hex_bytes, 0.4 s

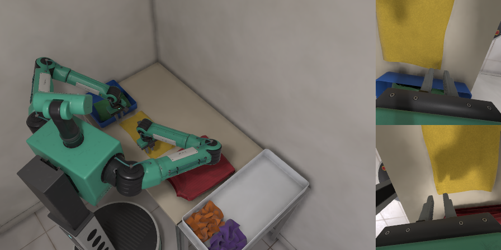R -219 1464 963, 0 100 0, 77 0 64, 22. L -419 1466 1198, 0 100 0, -77 0 -64, 22. Base. Camera 1543, 0 79 61, 100 0 0

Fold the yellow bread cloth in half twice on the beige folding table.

8027FF762800800800CD27FE80175E7F17F27FCC67800800800
